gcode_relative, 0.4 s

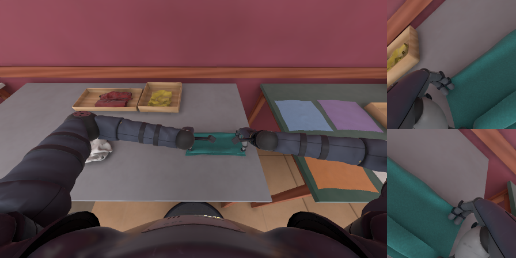R 456 -242 16, -1 0 -100, 100 2 -1, 66, tips 15 6 124, 24 88 125, 6 86 125, -10 40 66, -22 40 59. L 460 18 16, -1 0 -100, -100 0 1, 67, tips 15 -7 124, 24 -90 125, 7 -87 125, -10 -40 65, -21 -39 59. Base. Head 0 54. Camera 122 0 602, 58 0 -81, 0 -100 0

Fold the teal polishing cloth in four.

T1 G91 G1 X-1.5 Y-0.4 Z0.3 A0.0 B0.0 C0.0 S81.1
T1 M100 (thumb) 0.6 -6.4 -0.7
T1 M100 (index) -0.1 5.4 -0.1
T1 M100 (middle) -0.1 8.3 -0.6
T1 M100 (little) -0.2 -1.0 0.7
T2 G91 G1 X-1.3 Y-0.1 Z0.2 A0.0 B0.0 C0.0 S56.3
T2 M100 (thumb) 0.3 -11.9 1.5
T2 M100 (index) -0.4 6.0 1.1
T2 M100 (middle) 0.0 5.0 0.6
T2 M100 (ring) 0.0 0.0 -1.9
T2 M100 (little) 0.6 -0.8 -1.4
